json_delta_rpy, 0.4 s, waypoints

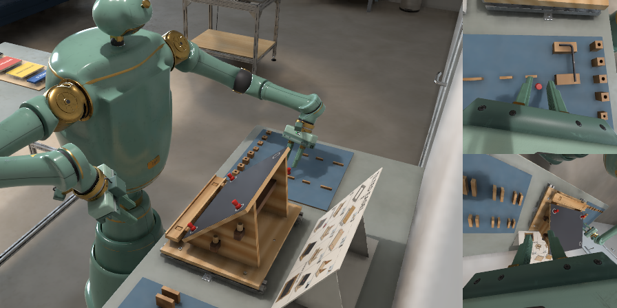R 394 -373 315, 20 52 -83, -67 69 27, 32. L 473 348 53, -8 -50 -86, -99 15 0, 29. Base. Camera 995 -966 1037, -41 71 -56, 86 52 2

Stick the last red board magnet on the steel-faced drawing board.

{"right": {"position": {"x": -0.3, "y": 0.0, "z": 0.1}}, "left": {"position": {"x": -0.2, "y": 2.3, "z": -29.7}, "rotation": {"roll": 0.7, "pitch": -0.1, "yaw": -0.1}}, "base": {"forward": -0.2, "left": -0.1, "turn_left": 0.0}}
